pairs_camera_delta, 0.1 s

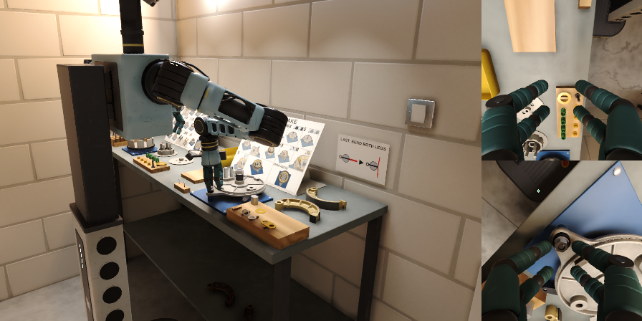R -93 87 1290, 11 95 28, 9 -29 95, 23, tips 18 -20 131, 19 20 131, -19 19 131, -19 -19 131. L -301 -127 1555, -1 96 29, -81 16 -57, 32, tips 19 24 131, 19 -24 131, -19 -24 131, -19 23 131. Base. Camera 527, 0 -96 -29

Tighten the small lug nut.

R: position x=-3 y=-3 z=+12 rotation rx=+0.0 ry=-38.3 rz=-11.5 grip=-1 thumb thumb_x=+0 thumb_y=-1 thumb_z=+0 index index_x=+0 index_y=+0 index_z=+0 middle middle_x=+0 middle_y=+0 middle_z=+0 ring ring_x=+0 ring_y=+0 ring_z=+1 | L: position x=+0 y=+0 z=+0 thumb thumb_x=+0 thumb_y=+1 thumb_z=+0 index index_x=+0 index_y=+0 index_z=+0 middle middle_x=+0 middle_y=-1 middle_z=+0 ring ring_x=+0 ring_y=+1 ring_z=+0 | base forward=+0 left=+0 turn_left=+0.0
